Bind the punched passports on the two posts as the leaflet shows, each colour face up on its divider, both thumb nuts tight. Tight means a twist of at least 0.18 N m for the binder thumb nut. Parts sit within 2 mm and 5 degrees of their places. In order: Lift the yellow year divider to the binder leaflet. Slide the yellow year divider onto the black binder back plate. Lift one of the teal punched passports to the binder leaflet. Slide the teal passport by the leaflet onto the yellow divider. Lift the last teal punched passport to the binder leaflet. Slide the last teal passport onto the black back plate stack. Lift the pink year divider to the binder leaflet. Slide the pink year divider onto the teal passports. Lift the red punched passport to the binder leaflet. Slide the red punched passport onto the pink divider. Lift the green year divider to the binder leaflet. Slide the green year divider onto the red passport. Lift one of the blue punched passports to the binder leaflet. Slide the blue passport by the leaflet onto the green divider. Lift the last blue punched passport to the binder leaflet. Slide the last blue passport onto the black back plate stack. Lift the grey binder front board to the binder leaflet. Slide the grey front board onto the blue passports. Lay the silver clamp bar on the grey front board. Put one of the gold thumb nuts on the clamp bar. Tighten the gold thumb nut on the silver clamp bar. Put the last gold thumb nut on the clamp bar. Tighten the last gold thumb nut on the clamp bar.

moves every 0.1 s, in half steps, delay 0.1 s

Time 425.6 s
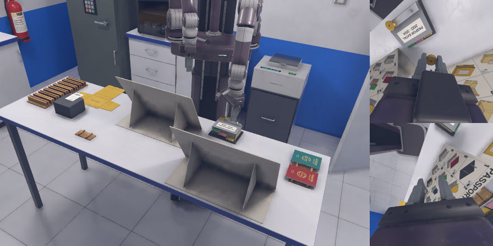C534 R511650596501600501514500401036e502537637 L562688546500600501537500407026e572570580

B450517500
R505496509 B450517500
B457514500
B470510500
B486505499
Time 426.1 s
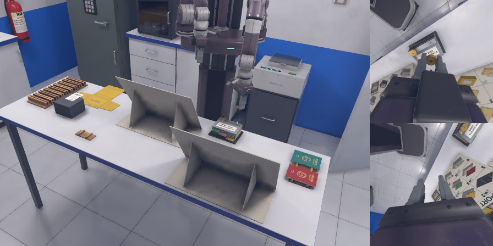C534 R525649621500600499514499401036e513537659 L576687570499600499537500407026e583570602

hold
hold
hold
hold
hold
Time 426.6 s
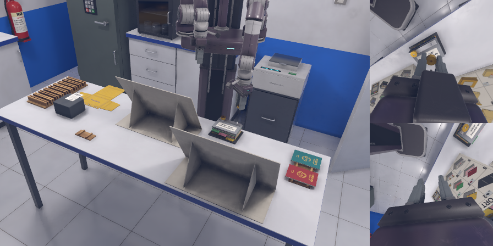C534 R524650620500600500514500401036e515537662 L575688570500600500537500407026e585570605

hold
hold
hold
hold
hold
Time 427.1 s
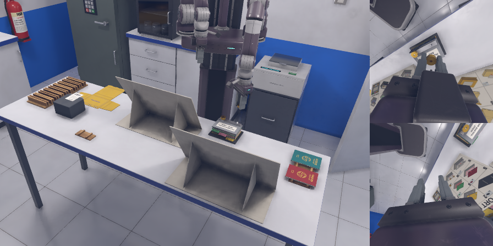C534 R525650620500600500514500401036e515537662 L575687570500600500537500407026e585570605

L500506504500496500500
L501520503500492500500
L502544501500486500500
L502564501500482500500
L501568503498482499500
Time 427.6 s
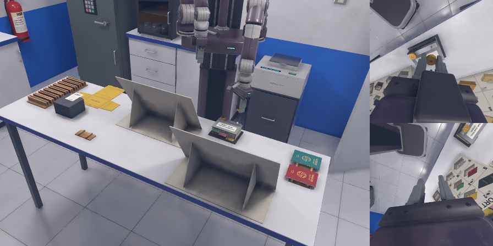C534 R525650621500600500514500401036e515537662 L576694571500600501544501410026e585574603

L499560502498484499500
L499542502497488501500
L501522503
L501508503500498500500
hold
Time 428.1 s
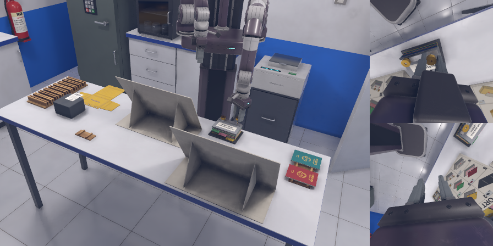C534 R525650621500600500514500401036e515537662 L576706570500600500553500415026e584585600

hold
hold
hold
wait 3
L498500499
L498504499498498499500
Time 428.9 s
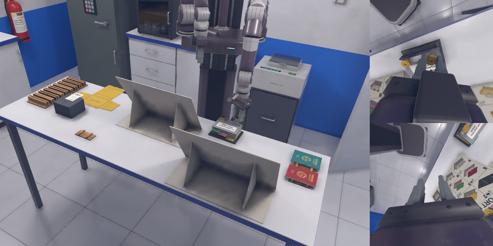C534 R525650621500600500514500401036e515537662 L576706570500600500553500415026e583586599

L497506501
L499506502
L499506502
L501506503
L501508503
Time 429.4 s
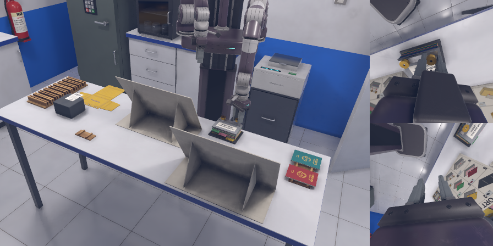C534 R525650621500600500514500401036e515537662 L575708570500600500554500416026e583588599

L501508503
L499508502499500502500
L500506500
L499504502
L499498502
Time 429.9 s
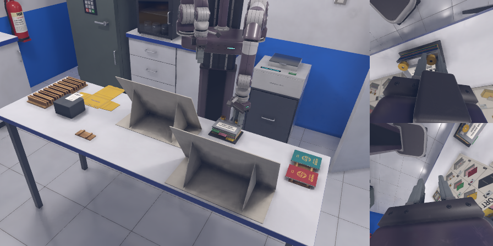C534 R525650621500600500514500401036e515537662 L575710570500600500554500416026e583590599

hold
hold
hold
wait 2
L499498502500546500500
L499498502498592499500
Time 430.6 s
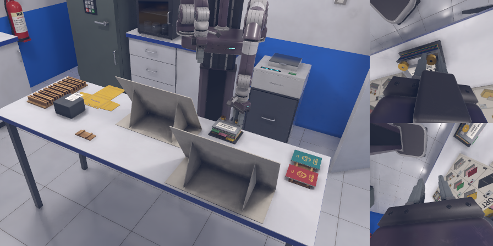C534 R525650621500600500514500401036e515537662 L575710570500600500554500416026e583590599

L499498502498610499500
L499498502500610500500
L499498502500610500500
L500498500498612499500
L500498500498612499500
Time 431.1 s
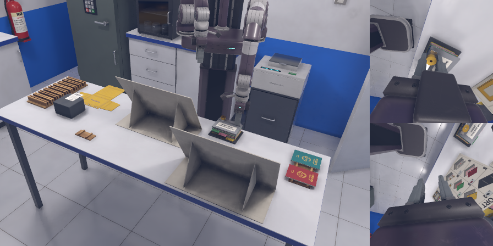C534 R525650621500600500514500401036e515537662 L576711570500600500456500410026e583590599

L500498500498612499500
L500498500500610500500
L500498500500610500500
L498498499498612499500
L498498499498612499500
